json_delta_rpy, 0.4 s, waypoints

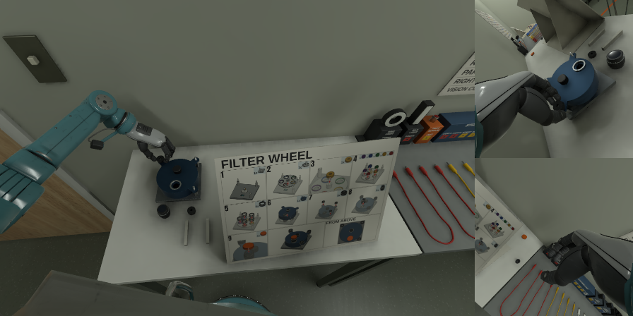R 468 -438 343, 0 0 -100, 92 39 0, 34, tips 15 22 125, 24 72 125, 6 71 125. L 499 335 71, 0 0 -100, -22 98 0, 23, tips 17 -27 125, 24 -64 125, 7 -65 125. Base. Head 10 52. Camera 122 13 620, 60 11 -79, 18 -98 0

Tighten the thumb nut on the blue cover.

{"right": {"position": {"x": -0.3, "y": 0.1, "z": 0.2}, "thumb": {"thumb_x": 0.2, "thumb_y": 0.2, "thumb_z": -0.4}, "index": {"index_x": -0.4, "index_y": -0.1, "index_z": -0.3}, "middle": {"middle_x": 0.1, "middle_y": -0.2, "middle_z": 0.0}}, "left": {"position": {"x": -2.0, "y": -0.4, "z": -1.1}, "rotation": {"roll": 0.0, "pitch": 0.4, "yaw": 47.8}, "grip": 0.28, "thumb": {"thumb_x": -1.0, "thumb_y": 1.4, "thumb_z": 0.0}, "index": {"index_x": 0.0, "index_y": -3.0, "index_z": 0.0}, "middle": {"middle_x": 0.0, "middle_y": -2.0, "middle_z": 0.0}}}
